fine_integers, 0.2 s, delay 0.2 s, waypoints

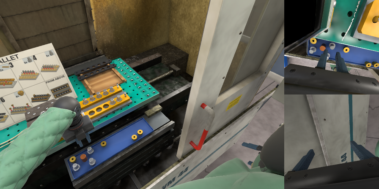R 240 -274 725, 81 8 -58, -57 -10 -81, 110. L 588 425 944, 0 0 -100, 8 -100 0, 24. Base. Camera 135 370 1568, 64 -32 -70, -49 -87 -4
24007,-27445,72458,-17522,15211,-8213,11000,58839,42514,94377,31350,1318,-59,2439,0,0,0

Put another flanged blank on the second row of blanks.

23973,-27532,72432,-17530,15195,-8255,11000,58632,42367,90587,31444,1130,-58,2439,-5,6,3
